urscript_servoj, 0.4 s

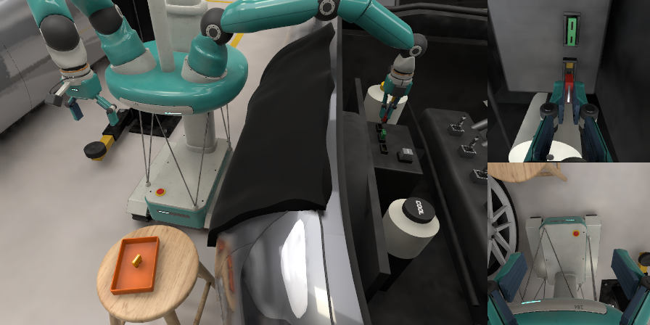R joints -25 36 110 -26 45 45, 436 -45 490, 0 0 -100, 0 -100 0, 96. L joints 91 49 49 1 62 -91, 47 791 388, 0 0 -100, 0 -100 0, 8. Torso joints 416. Camera 985 484 952, -71 -15 -69, -21 98 1
servoj([-0.4319, 0.6325, 1.9239, -0.4522, 0.7902, 0.7856]) # right
rq_move(0) # right
servoj([1.5939, 0.8498, 0.8579, 0.0092, 1.0828, -1.5969]) # left
rq_move(234) # left
set_torso([0.416])

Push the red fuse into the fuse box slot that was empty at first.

servoj([1.5925, 0.8663, 0.8575, 0.0079, 1.0666, -1.5865]) # left
rq_move(255) # left
